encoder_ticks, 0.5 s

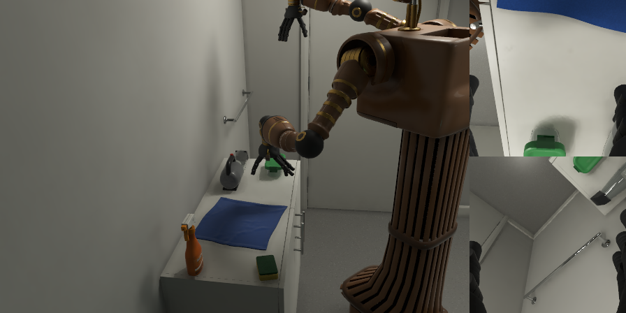R joints 110 -22 7 8 -115 -65, 666 31 663, 0 0 -100, 0 100 0, 126, tips 0 -75 145, 23 74 147, 0 74 147, -23 74 147. L joints -17 51 112 -131 86 61, 374 432 143, 3 -2 -100, 71 70 0, 126, tips 0 76 145, 23 -102 130, 0 -74 147, -23 -102 130. Torso joints 945. Camera -882 1377 946, 78 -47 -41, -55 -84 -7
3300,1793,2123,2142,739,1306,126,0,-75,145,23,74,147,0,74,147,-23,74,147,1857,2625,3322,553,3024,2747,126,0,76,145,23,-102,130,0,-74,147,-23,-102,130,945

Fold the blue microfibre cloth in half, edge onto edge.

3293,1793,2136,2140,733,1306,126,0,-75,145,23,74,147,0,74,147,-23,74,147,1828,2583,3308,499,3018,2802,126,0,76,145,23,-102,130,0,-74,147,-23,-102,130,945
